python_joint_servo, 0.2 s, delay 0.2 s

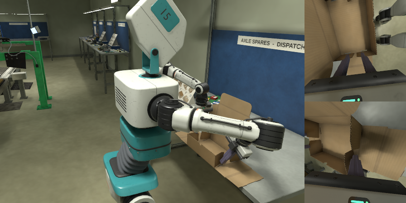R joints 88 49 -111 101 113 -54 38, 414 -136 32, -14 45 -88, -1 -89 -45, 0. L joints 97 31 -106 105 90 -76 -17, 438 111 85, 4 0 -100, -100 1 -4, 46. Torso joints 361. Base. Camera -296 -893 700, 36 87 -34, 92 -39 0
right.servo_j([1.543, 0.853, -1.941, 1.759, 1.964, -0.946, 0.666])
right.gripper.move(0.000)
left.servo_j([1.694, 0.540, -1.857, 1.836, 1.576, -1.318, -0.295])
left.gripper.move(0.046)
torso.move(0.361)
base.move(0.000, 0.000, 0.000)

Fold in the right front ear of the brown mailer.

right.servo_j([1.624, 0.565, -1.992, 1.740, 1.870, -1.067, 1.015])
left.servo_j([1.676, 0.540, -1.867, 1.830, 1.573, -1.306, -0.303])
left.gripper.move(0.048)
